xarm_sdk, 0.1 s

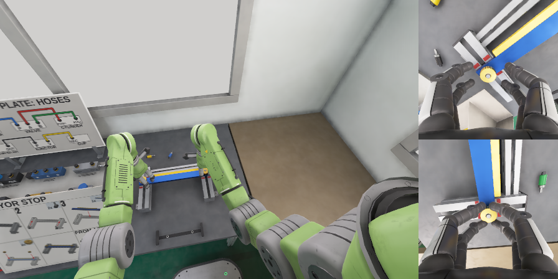R 519 -83 75, 0 0 -100, 99 -13 0, 4, tips 19 -11 145, 18 9 146, -18 13 146, -18 -9 146. L 531 198 77, 0 0 -100, -68 -74 0, 56, tips 19 37 147, 18 -35 148, -18 -34 147, -18 35 147. Base. Camera 109 -15 821, 61 -13 -78, -20 -98 0
right.set_servo_cartesian([519.2, -82.8, 75.0, 180.0, 0.1, 82.6])
right.set_gripper_position(29)
right.move_thumb(19.2, -11.2, 145.0)
right.move_index(18.4, 9.2, 145.5)
right.move_middle(-18.4, 13.1, 145.9)
right.move_ring(-18.4, -9.2, 145.6)
left.set_servo_cartesian([531.0, 198.3, 77.3, 179.9, -0.1, -42.5])
left.set_gripper_position(375)
left.move_thumb(19.3, 36.7, 147.0)
left.move_index(18.4, -34.9, 147.7)
left.move_middle(-18.4, -34.3, 147.1)
left.move_ring(-18.4, 34.9, 147.1)
base.move(0.0, 0.0, 0.0)

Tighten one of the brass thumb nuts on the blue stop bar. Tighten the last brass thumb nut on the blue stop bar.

right.set_servo_cartesian([519.3, -83.1, 93.1, 179.8, 0.1, 82.1])
right.set_gripper_position(67)
right.move_thumb(19.2, -15.2, 145.0)
right.move_index(18.4, 12.2, 144.5)
right.move_middle(-18.4, 16.0, 144.9)
right.move_ring(-18.4, -13.2, 144.6)
left.set_servo_cartesian([530.1, 198.1, 90.4, 179.8, 0.0, -42.5])
left.set_gripper_position(471)
left.move_thumb(18.4, 43.3, 146.7)
left.move_index(18.4, -42.7, 147.3)
left.move_middle(-18.4, -42.9, 146.8)
left.move_ring(-18.4, 43.0, 147.0)
